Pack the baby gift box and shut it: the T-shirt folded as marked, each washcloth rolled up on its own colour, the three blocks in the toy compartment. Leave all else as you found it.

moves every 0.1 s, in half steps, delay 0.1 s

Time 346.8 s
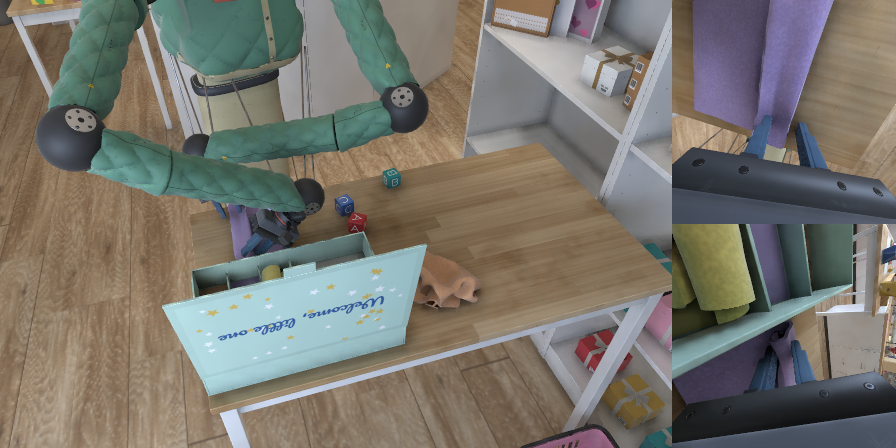C542 R432728477431570481432429484021e373623454 L416736522516598509406518472034e529658526

R526494509502500493500
R525496508502500493500
R519496507502500491500
R512494507504500491500
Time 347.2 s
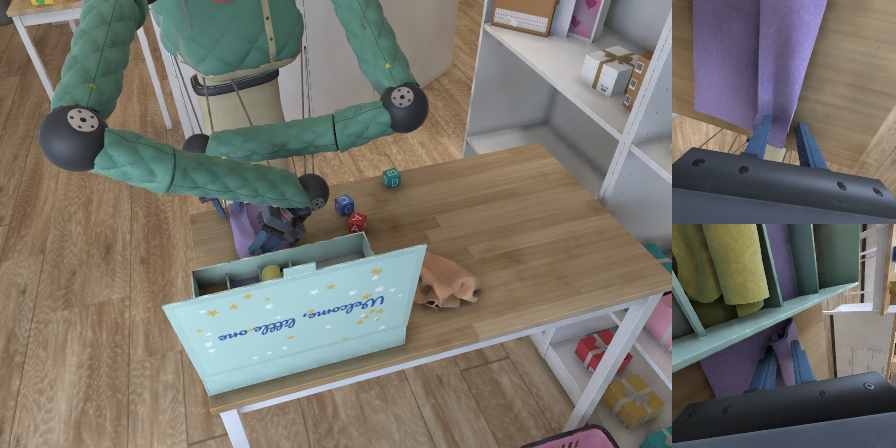C542 R437728478435574482428433483021e374623454 L416736522516598509406518473034e529658526

R505490505505500482500
R503484503508500471500
R499476502509500466500
R501472502509500466500e423478501
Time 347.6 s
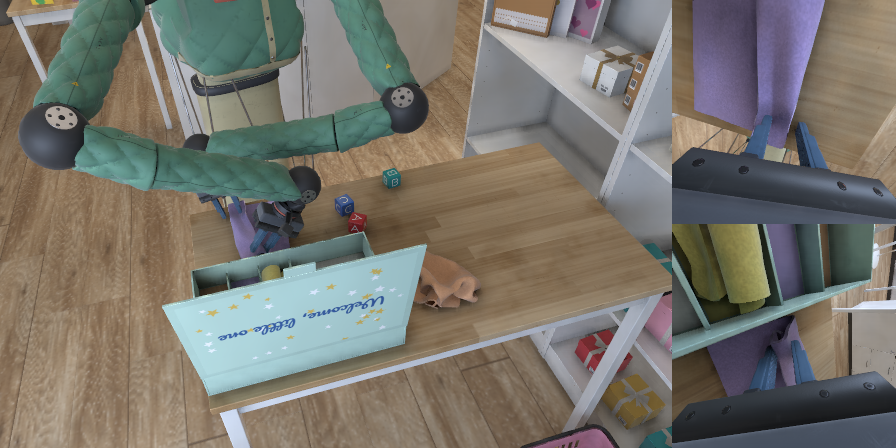C542 R437726478448584486418446480021e366621453 L416736522516598509406518473034e528658526

R501476502509500466500e424482505
R502480501509500464503
R496488501509500466500
R492494500508500469506
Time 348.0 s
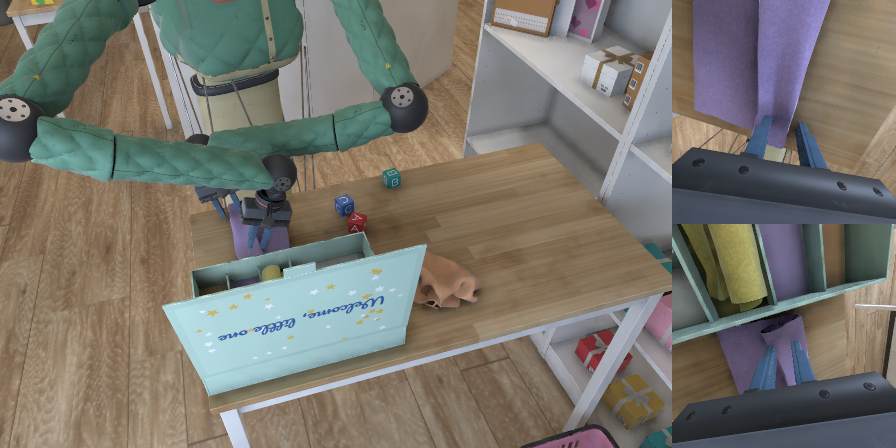C542 R436722478471595492407470477021e349617454 L416736522516598509406518472034e529658526

R483498499508500471500
R474498497508500471503
R467498493508500469500
R462502490508500469504
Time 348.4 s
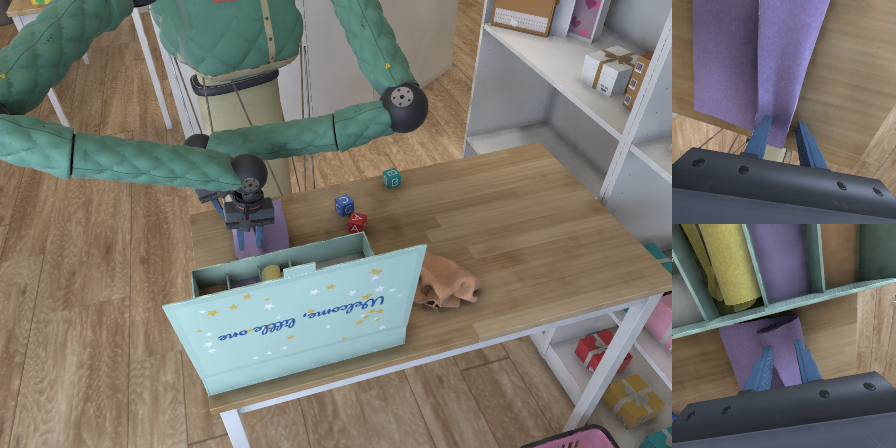C542 R431722477493600498403493476030e329618459 L416737522516598509406518473034e529658526

R460504490508500471500e402498542
R459504489508500471500e409496544
R476500494505500482500e442498529
R492498500e484500509
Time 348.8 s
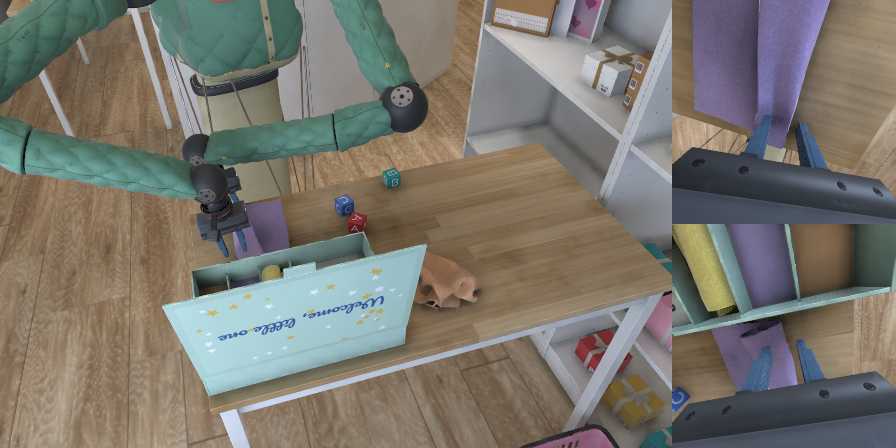C542 R422724474514599504404515476034e307617468 L416737522516598509406518472034e529658526

hold
R502498501500500500500
hold
R503496503
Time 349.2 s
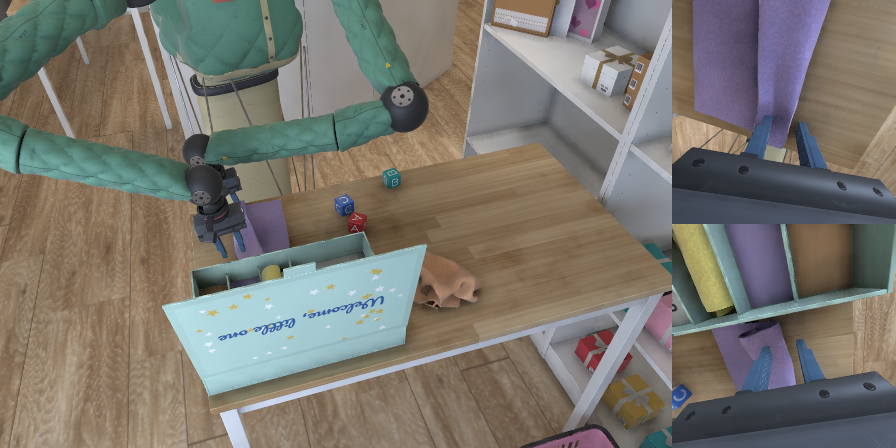C542 R422724474515599505404516476034e305617470 L416737522516598509406518473034e529658526

R526498509498500507500
R549500513496500514500
R560502514496500516500
R554502514496500516500e585508464
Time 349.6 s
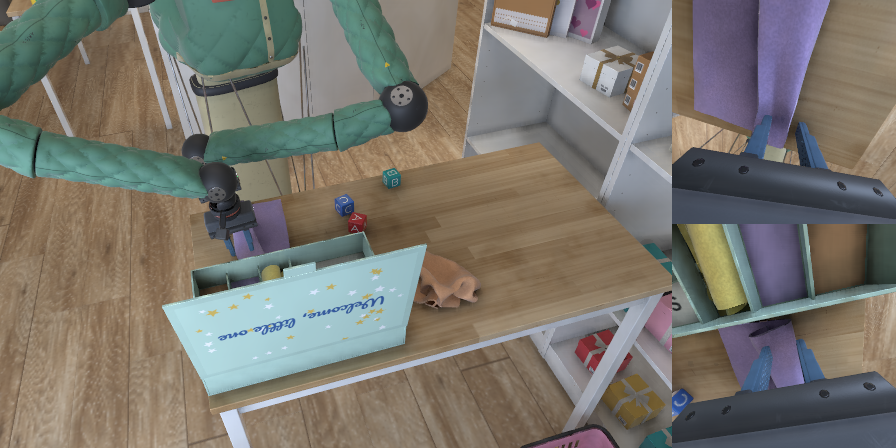C542 R429724475509600503404510476034e312618466 L416737522516598509406518473034e529658526

R537502514496500514500
R526502511496500514500
R514508506496500509500
R510516506
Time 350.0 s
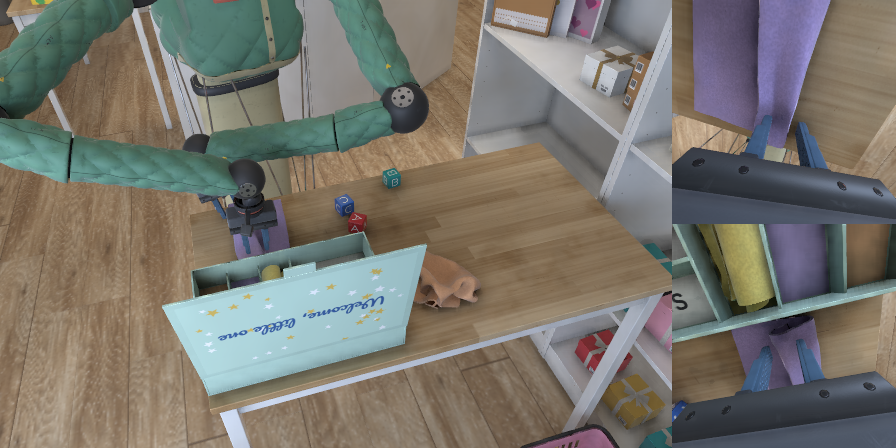C542 R437725477499600500403499476034e327620460 L416736522516598509406518473034e529658526

R507520504
R505520505
R503518503
R501516502
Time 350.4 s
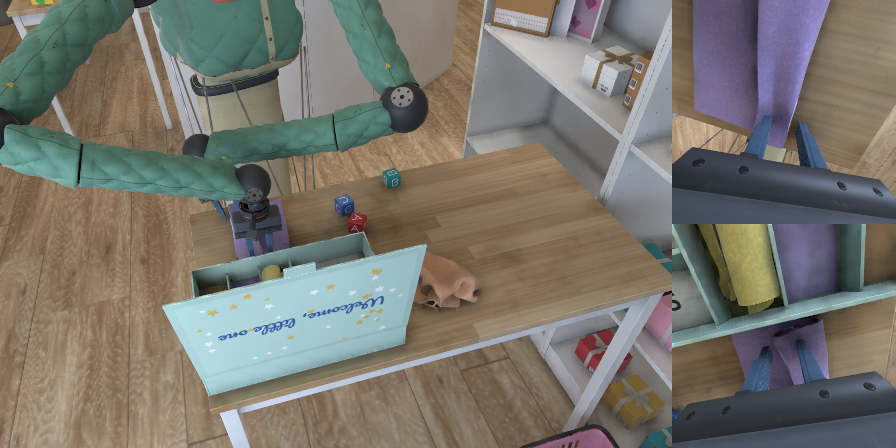C542 R438730478498600500403499475034e331623459 L416737522516598509406518473034e529658526

R501512502
R501510504
R501506504
hold
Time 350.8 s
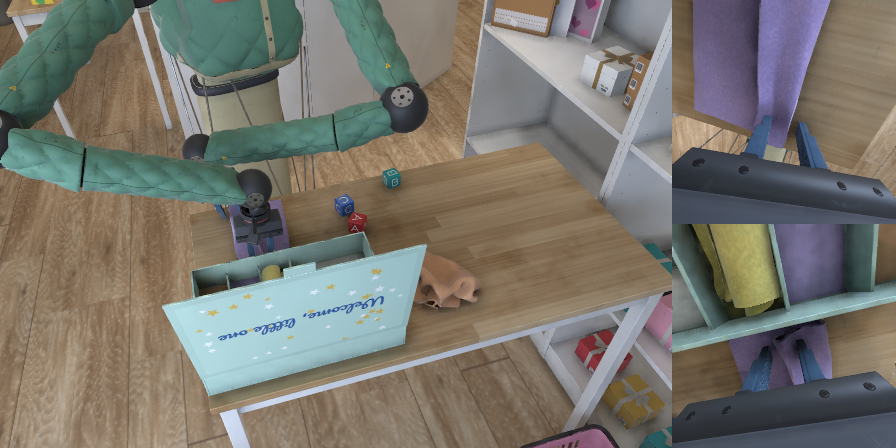C542 R438733477499600500403499475035e332625460 L416736522516598509406518473034e529658526

hold
R497502503500500500492
R494502502500500500485e498500501
R492500500e496498501
R492500500500500500490e494500502
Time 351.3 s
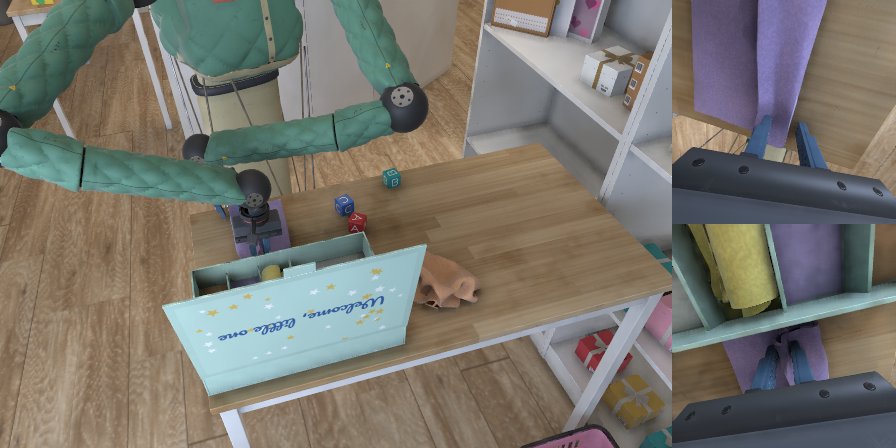C542 R437733477498600500403498475020e331624460 L416736522516598509406518473034e529658526

R490500501500500500490e492500502
R492500500500500500496e494500502
R492502500e494502502
R492502502e494502502
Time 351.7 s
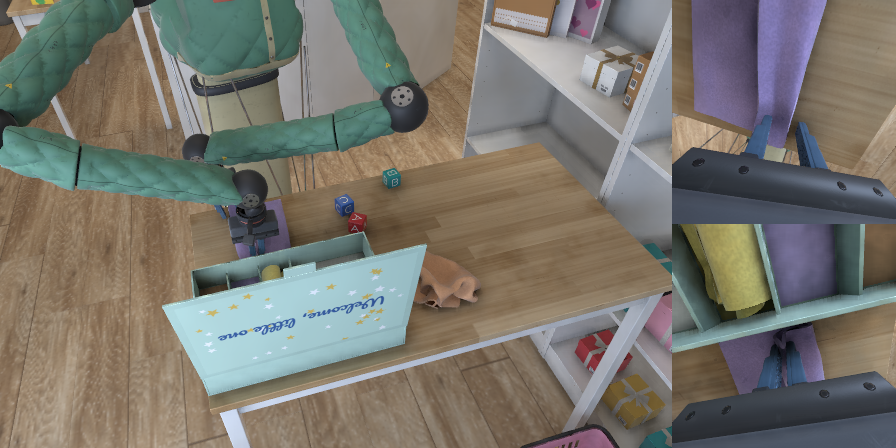C542 R435733477498600500403498475008e330624460 L416736522516598509406518473034e529658526

Re496502501
R497502503
hold
hold
R499500502
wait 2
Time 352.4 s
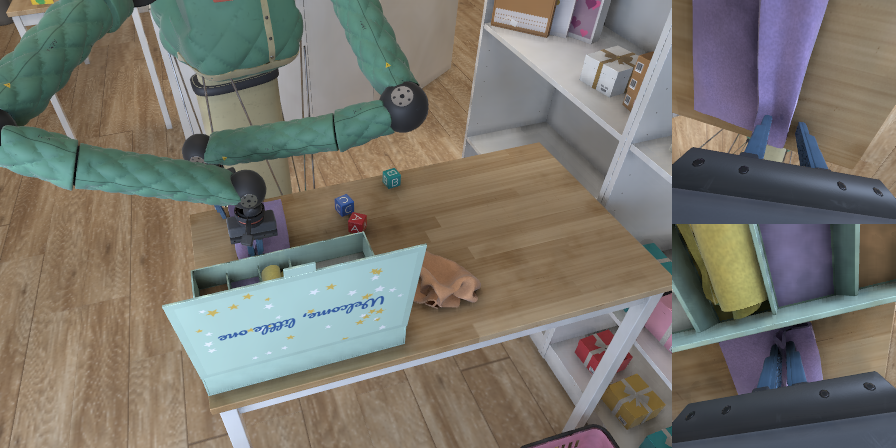C542 R435733477499600500403498475008e329623460 L416737522516598509406518473034e529658526

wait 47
R499500502
hold
hold
R494492502499500504500
R487484499497500511500
R487482497496500514500
R487484497496500514500
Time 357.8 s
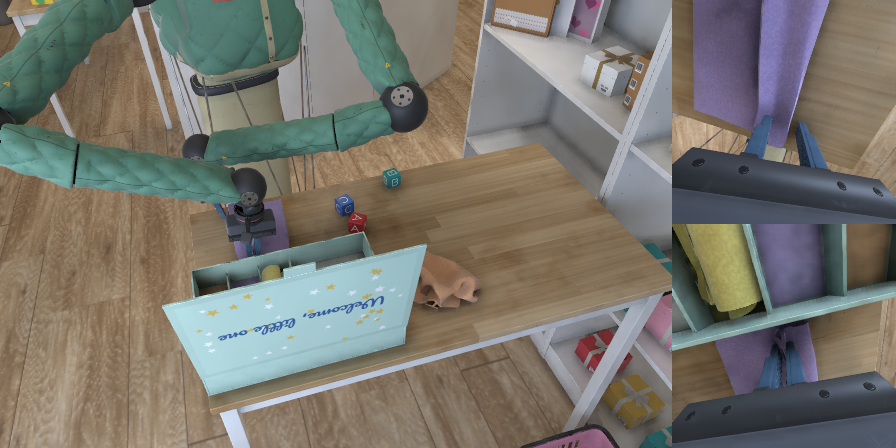C542 R433731476493600499403493475007e329622460 L416737522516598509406518473034e529658526

R482490497496500514500
R478494496497500513500
R474494495497500513500
R474494495495500512500e509490495
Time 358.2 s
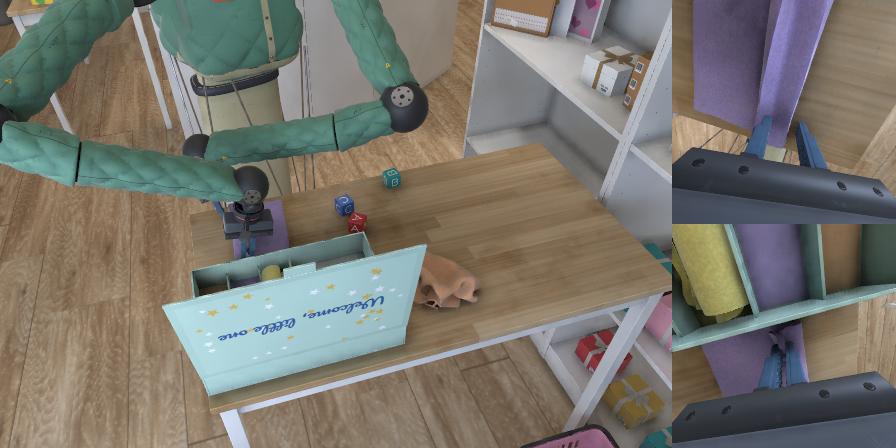C542 R429729475484599496404484476007e331620459 L416736522516598509406518473034e529658526

R481496497495500512500
R487496499497500511500
R494500500
R500502500
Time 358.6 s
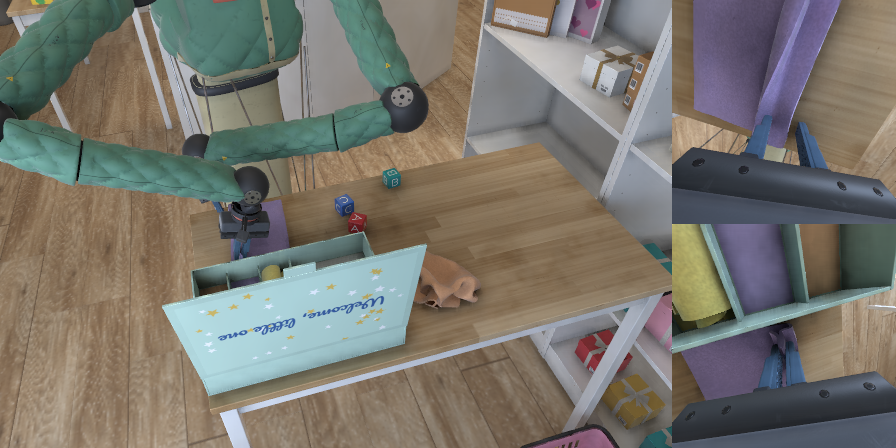C542 R425728474476597494406476476007e333618458 L416736522516598509406518473034e529658526

R503504503499500498500
R505508503
R509512504501500498500
R512512505501500498500
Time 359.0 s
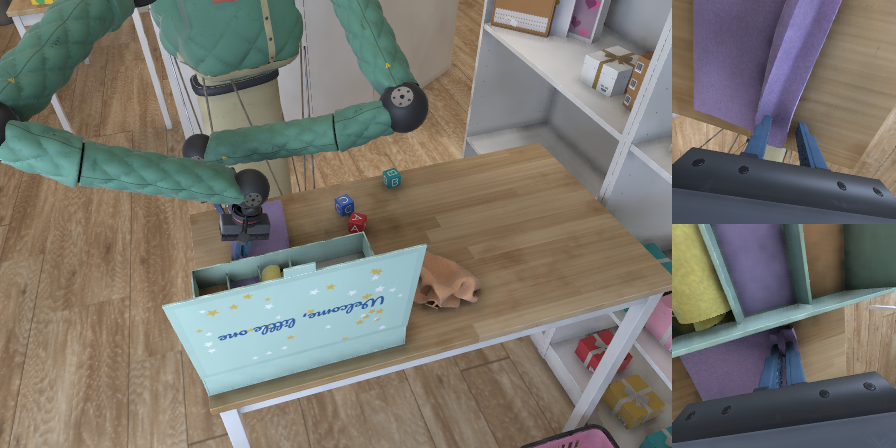C542 R426730474477597494406477476007e333619458 L416736522516598509406518473034e529658526

R509506504
R505500503499500498500
hold
R501500502
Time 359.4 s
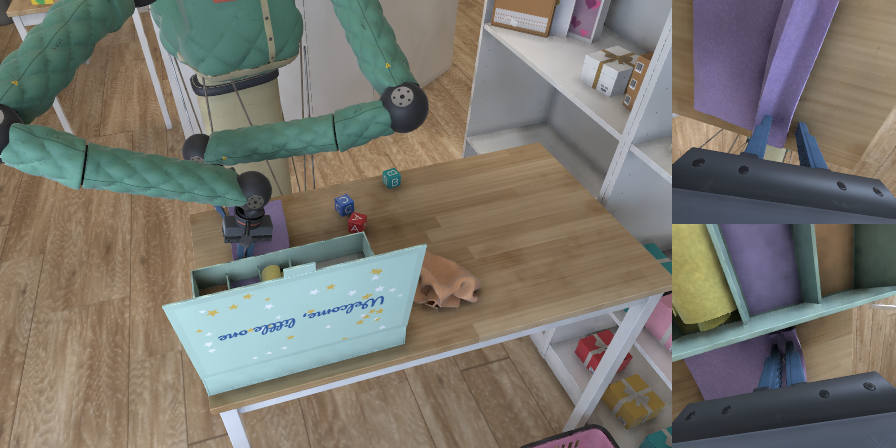C542 R427732474479598495405478476007e334621458 L416736522516598509406518473034e529658526

R501498502499500502500
R499492502496500514500
R499488502492500525500
R499486502492500529500
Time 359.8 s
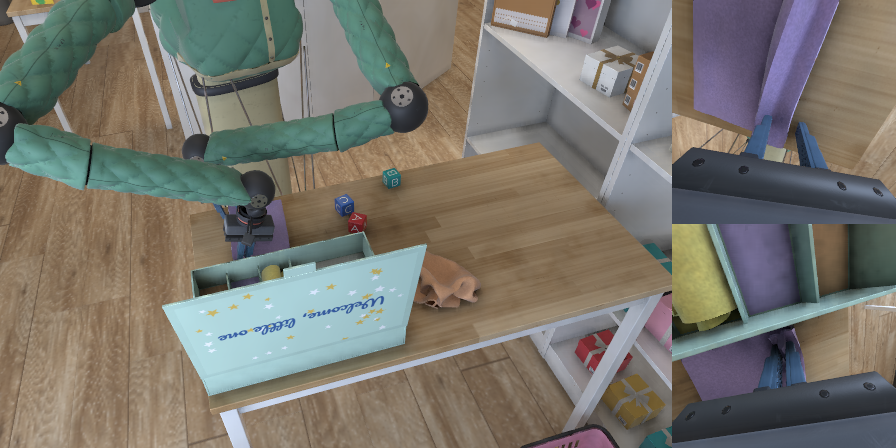C542 R427730474470595492408469477007e340621457 L416737522516598509406518473034e529658526

R499484502492500531500e572492484
R498482501490500532500
R498482501490500532500
R498482501490500532500
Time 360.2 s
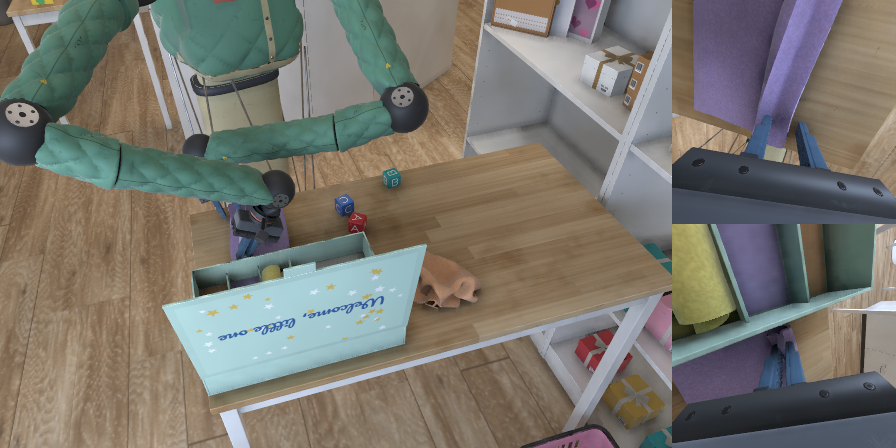C542 R427728474451586487416450479007e351619454 L416737522516598509406518473034e529658526

R498484501492500531500
R501490502495500520500
hold
hold
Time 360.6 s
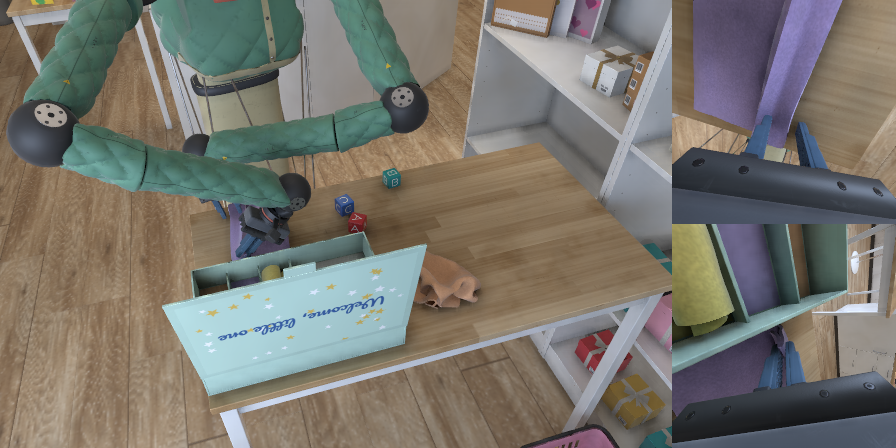C542 R428725474437576483426435482007e362620453 L416736522516598509406518473034e529658526

hold
hold
hold
R503498503
hold
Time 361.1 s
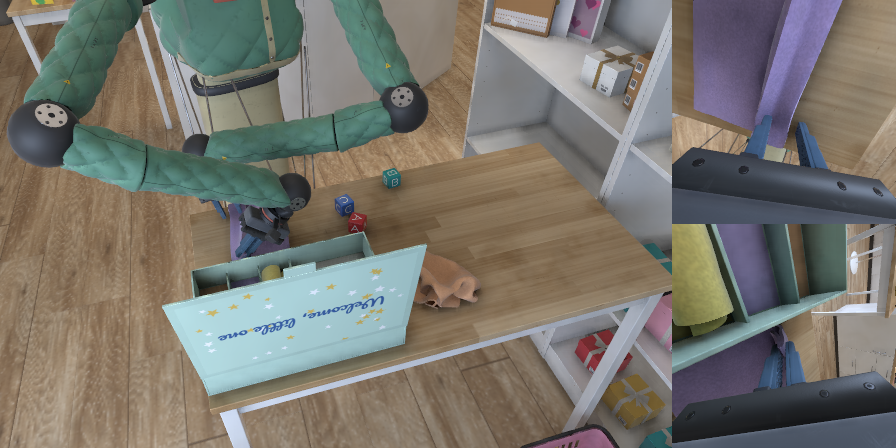C542 R427725474437576483426435482007e363620453 L416737522516598509406518473034e529658526

hold
hold
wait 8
R498502501497500505500
R496508501496500507500
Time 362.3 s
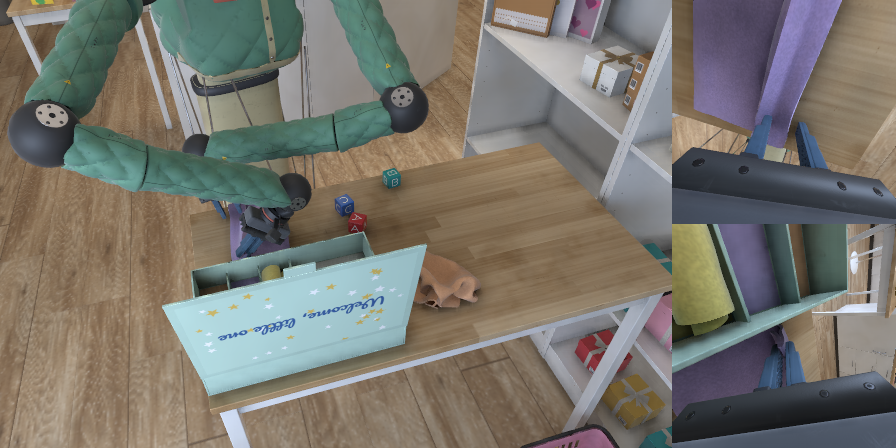C542 R428725474437576483426435482007e363620453 L416737522516598509406518473034e529658526

R498510501498500509500
R498508501498500509500
R501506502
R505506505499500502500
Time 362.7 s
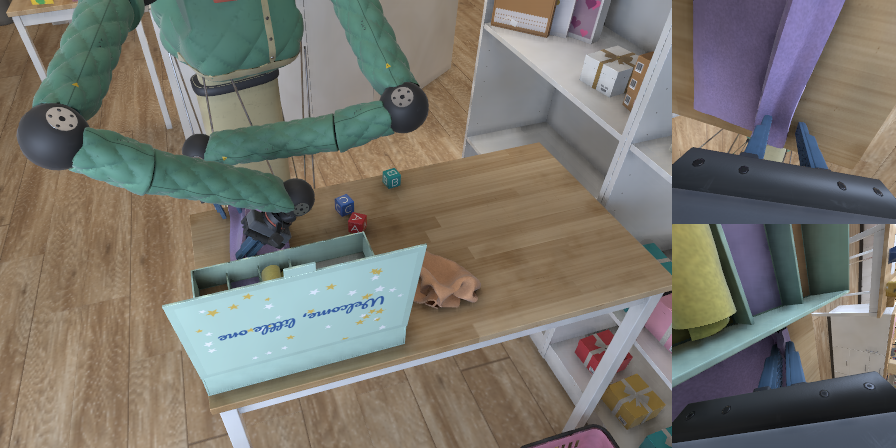C542 R427728474433572482430430483007e366622453 L416736522516598509406518473034e529658526

R509506504
R512506505
R514506506
R516506506
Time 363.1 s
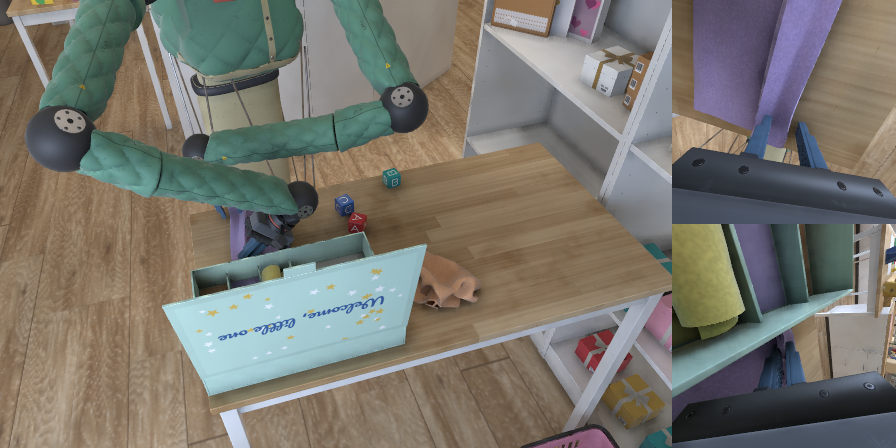C542 R429729474432571482431429483007e369623454 L416736522516598509406518473034e529658526

R512500505
R505498505
hold
hold
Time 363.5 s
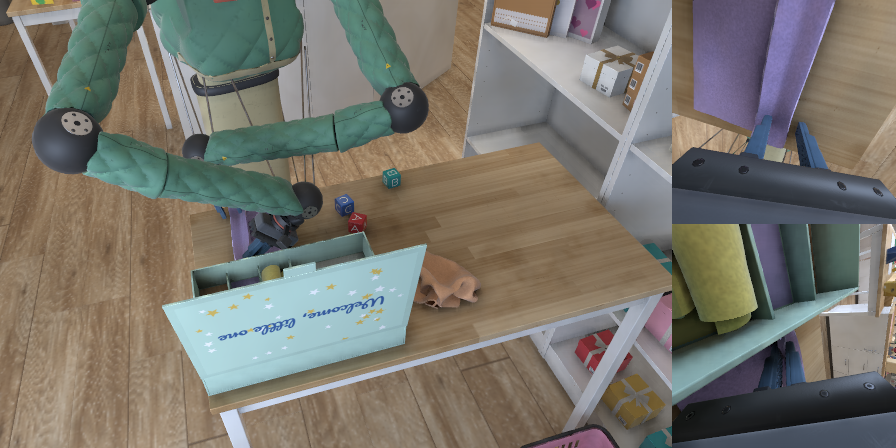C542 R431730475432571482431429483007e371624454 L416737522516598509406518473034e529658526

R499498502504500484500
R499500502508500469500
R498500501511500464500
R501500502511500464500
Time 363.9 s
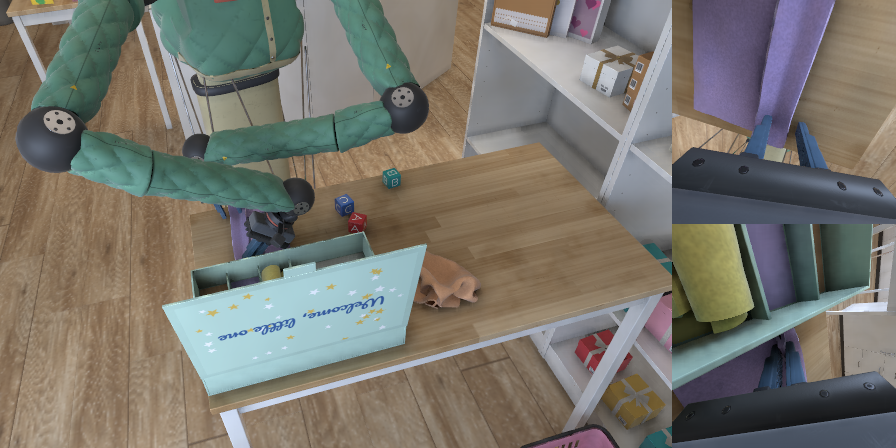C542 R430730475443581484422441481007e364623454 L416736522516598509406518473034e529658526

R501500502509500464500e425492506
R503500503510500462505
R505502503510500462500
R505504505511500464515
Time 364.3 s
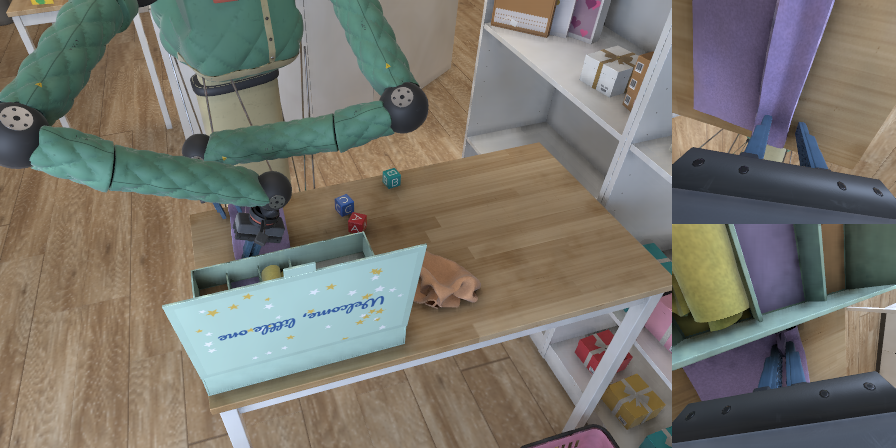C542 R430731475466594491409465477007e347621455 L416737522516598509406518473034e529658526

R509504504511500464500
R512502507511500464512
R512502507508500471500e450504516
R512500507504500478500e470502511
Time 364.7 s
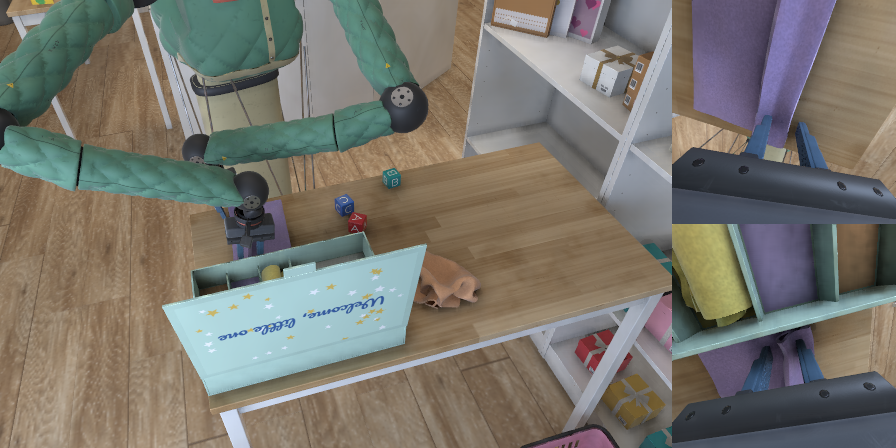C542 R431733475491600498403491476034e331623459 L416737522516598509406518473034e529658526

R512488505503500489500e487502506
R505478503e490496503
R502474501
R501474502499500498500
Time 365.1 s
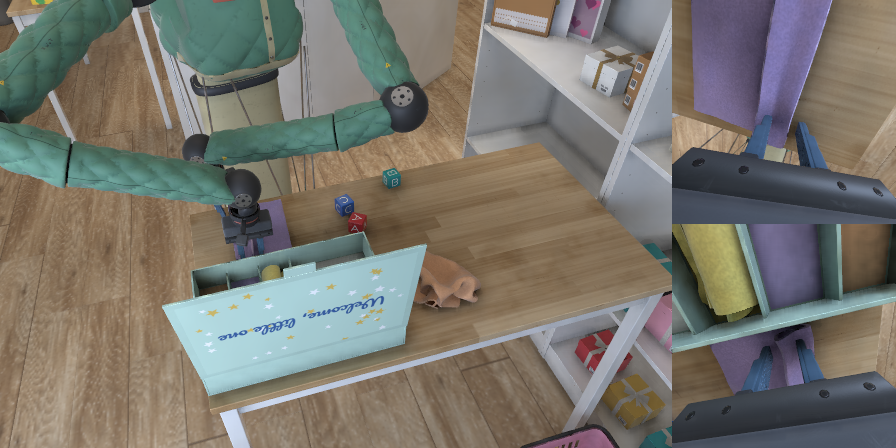C542 R432730475499600500403499476034e326622461 L416736522516598509406518473034e529658526

R495478504500500494500
R488482501503500489500
R481486497504500486500
R476490494504500484500
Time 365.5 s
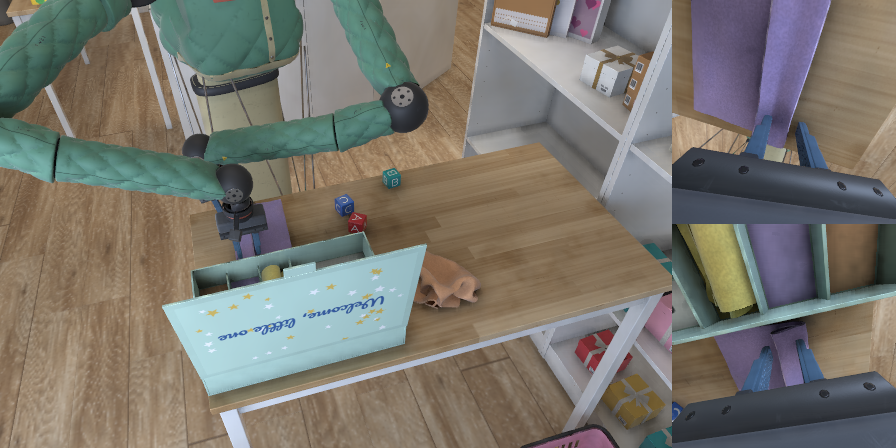C542 R430727475505600502403505476034e320620463 L416736522516598509406518473034e529658526

R469492492504500484500
R467492493504500486500
R478494496502500491500
hold
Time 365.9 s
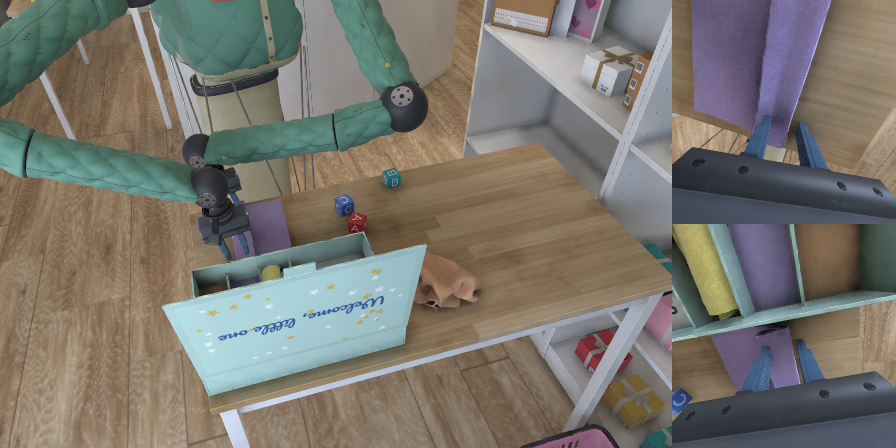C542 R424726473515599505404516476034e307619469 L416736522516598509406518472034e529658526

hold
hold
R502510506502500499500e507502496
R501520510501500498500e508510498
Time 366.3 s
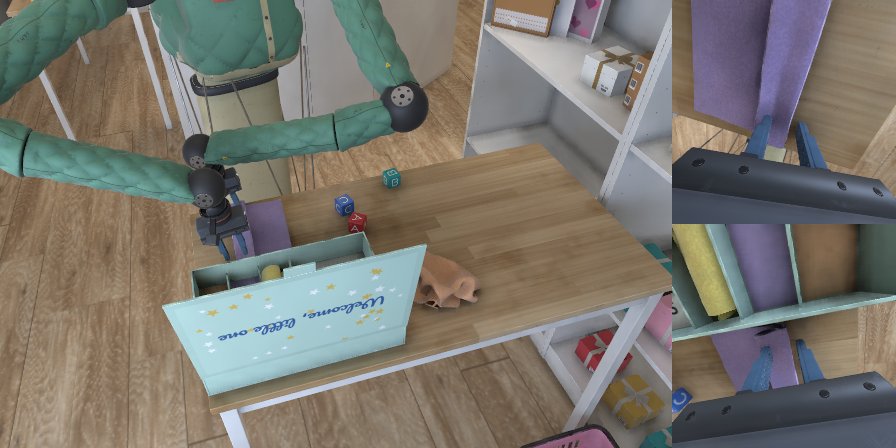C542 R424726473516599505404516476034e306619469 L416736522516598509406518473034e529658526

R503524510501500496500e504512499
R503520510501500496500
R502516506
R501516504499500498500
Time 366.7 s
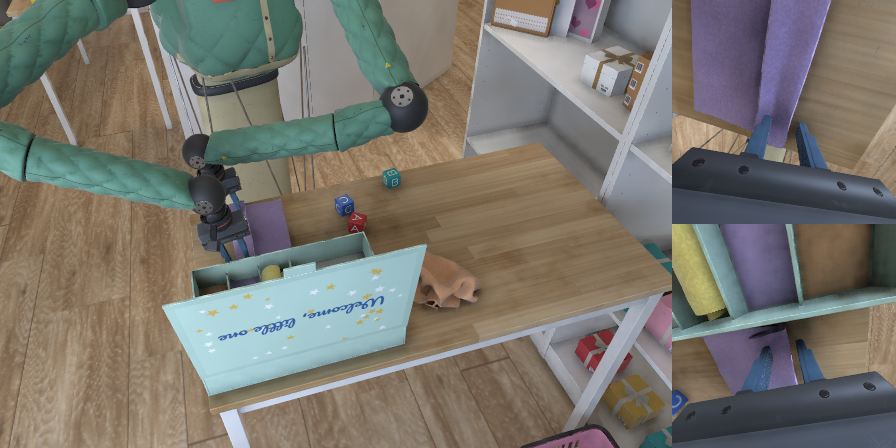C542 R424731474518598506405519476034e306620470 L416737522516598509406518473034e529658526

R502514501
R501512502
R501508502
hold
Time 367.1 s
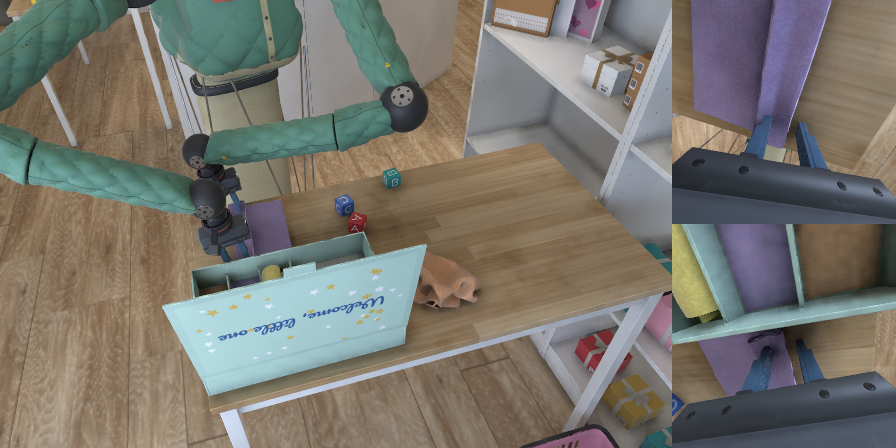C542 R424734474519598506405520476034e307622470 L416736522516598509406518473034e529658526

hold
R507502504501500502486 L507500504501500502486
R514500506501500502474 L514500506501500502474
R517500508 L519498507
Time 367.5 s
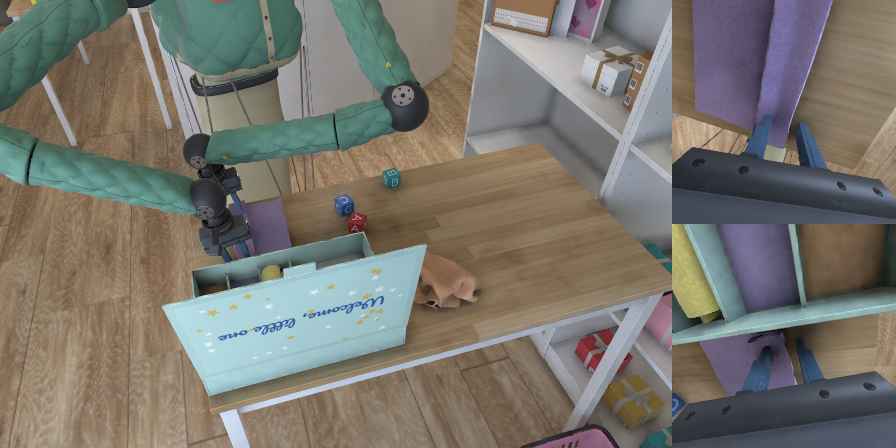C542 R425734474519598506405520476033e307622470 L417736522516598509405518473028e530658527

R514500506 L517498508498500501500
R508500506 L510502507498500501497
R504500505
hold
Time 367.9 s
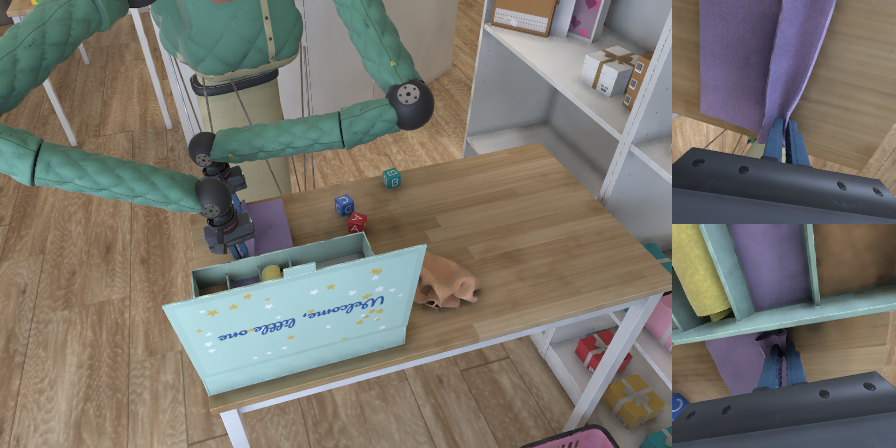C542 R427734475519598506405520476008e309623469 L420736523515598509405517473006e533657528

hold
L503500503
hold
hold
R503500503
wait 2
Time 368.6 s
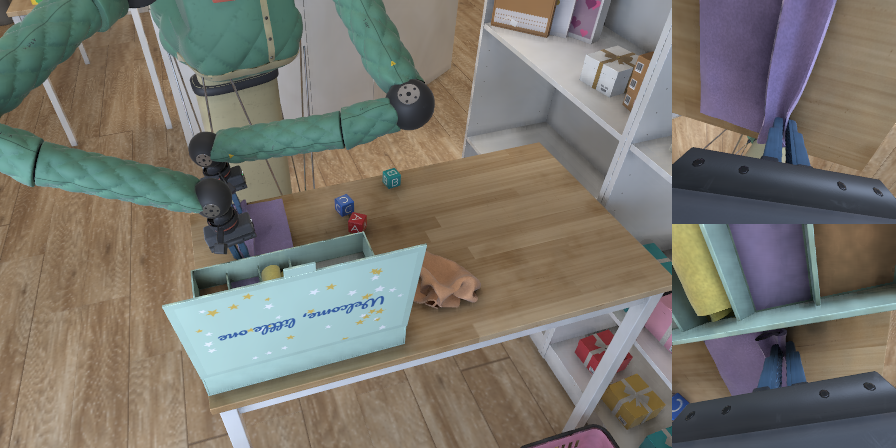C542 R427734475519598506405520476008e309623468 L420736523515598509405517473006e533657528

hold
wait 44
R501490504497500511500 L503490503498500509500
R502482506493500521500 L505482505495500520500
R507478504492500525500e555486472 L507480504492500525500e554498529
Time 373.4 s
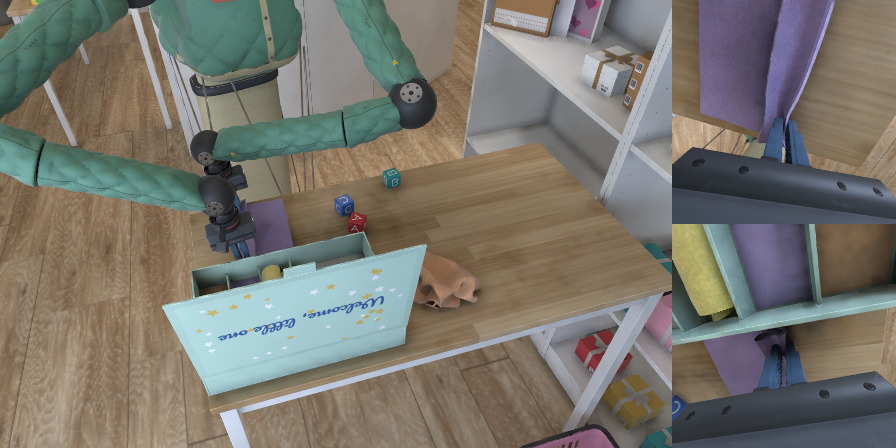C542 R427732475514599505404515476007e311623468 L420735523511599508405513472006e535657529

R509478504492500525500e560486471 L509478504492498525490e554498530
R509478504492500525500 L507478504492500525500e553502533
R507482504492500525500 L506482507492500525500e554506539
R509482504492500525500 L508484506492500525500
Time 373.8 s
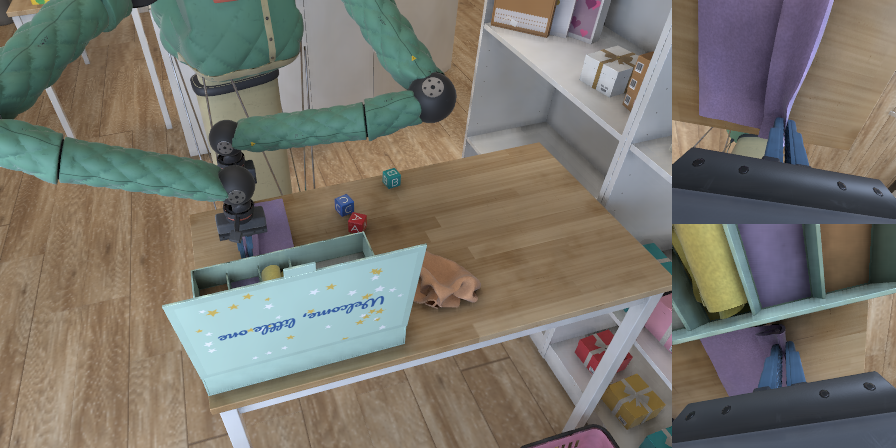C542 R429728475496600499403496475007e322620462 L421731523493600502404494472004e546657535

R512484505493500527500 L512486507493500527500
R517486508492500529500 L519488509492500529500
R524488510490500532500 L526490509492500531500
R528490511491500534500 L526492509491500534500
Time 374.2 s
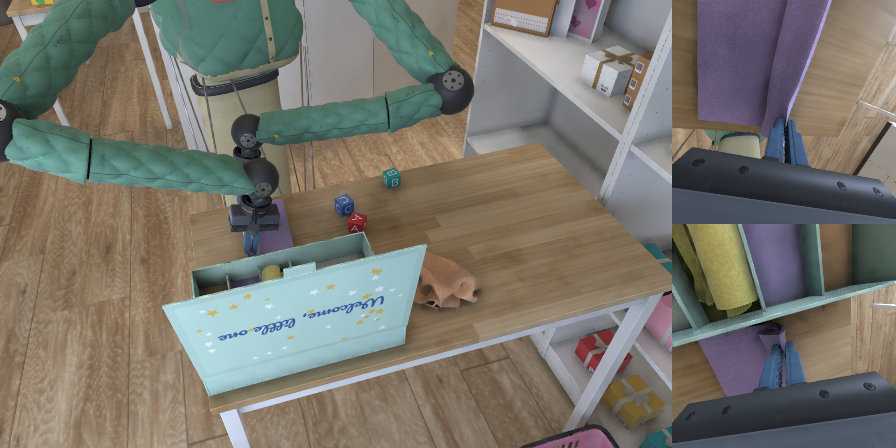C542 R433725476476597494406475476007e337619457 L424729524473596497408473473004e559660546

R528492511491500534500e612502483 L526494511491500534500e571506582
R526496509491500534500 L524498510491500534500e566504581
R521500509490500532500 L519502509490500532500
R517510510490500530500 L517510508490500532500
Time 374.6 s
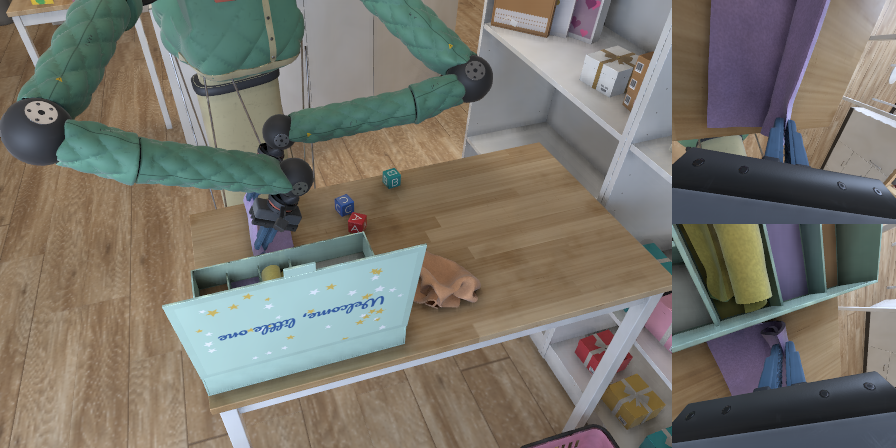C542 R439723478453587488415451479007e359619453 L429728526451587491417450475004e574662564

R517516508490500530500 L517518508490500532500
R516522506492500531500 L516524506492500531500
R514524506494500529500 L514528506492500529500
R507516504495500518500 L507518504495500520500
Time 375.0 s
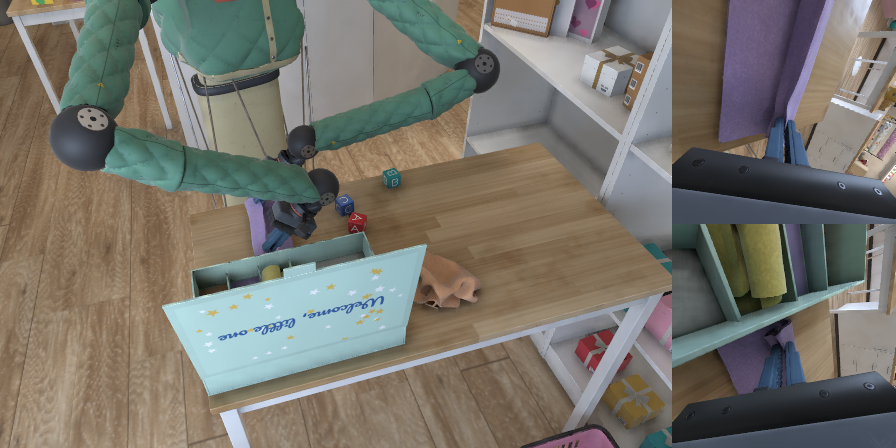C542 R444728480433572482430430483007e382625455 L433733527431570485432429480004e584666584

L501506502498500507500
hold
L494500502
hold
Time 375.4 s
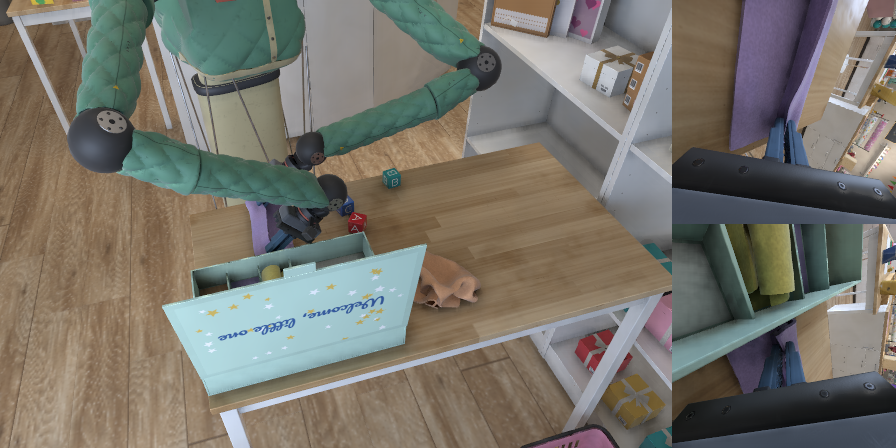C542 R445729480431570481432428484007e384626455 L434734527428568485435427481004e585666585

hold
hold
R500500500501500498500
R498500501504500484500
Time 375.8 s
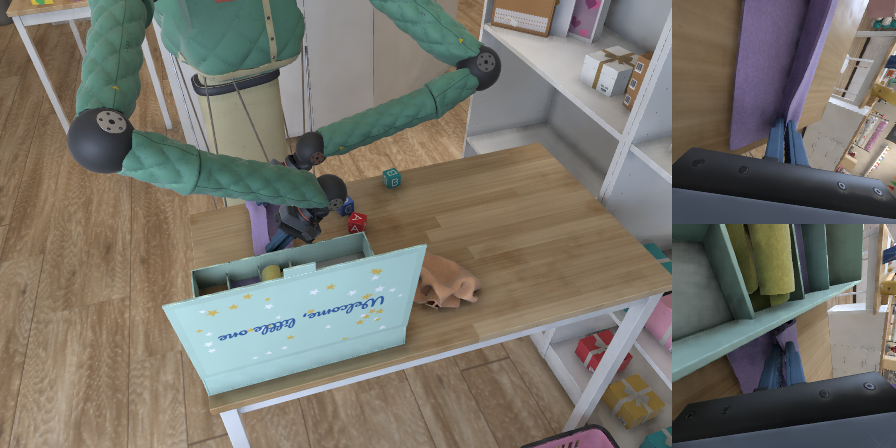C542 R445729480431570481432428484007e385626455 L434734527428568485435427481004e585666586

R496502501508500469500
R496504501510500462500
R499504502510500460500
R499504502510500460500e419496500
